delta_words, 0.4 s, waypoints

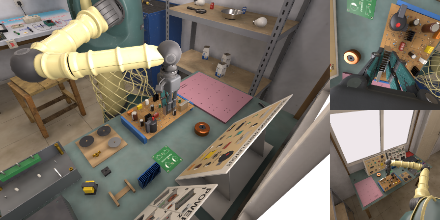R 14 500 583, 1 100 0, -68 0 73, 17. Base. Camera 629, 0 68 74, 100 0 0

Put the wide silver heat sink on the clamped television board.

R left 15 down 27 near 9 tipaway 0 close 8 B500500500
